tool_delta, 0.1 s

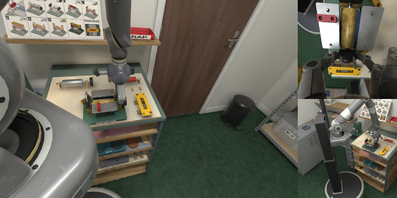R -81 470 532, 0 100 0, -30 0 95, 50, tips 0 -38 175, 30 119 161, 0 35 178, -30 120 161. Base. Camera 1374, 9 66 74, 99 -13 0

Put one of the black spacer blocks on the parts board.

R500500500500500500485t500516496i500492506m500477493r500492506 B500500500
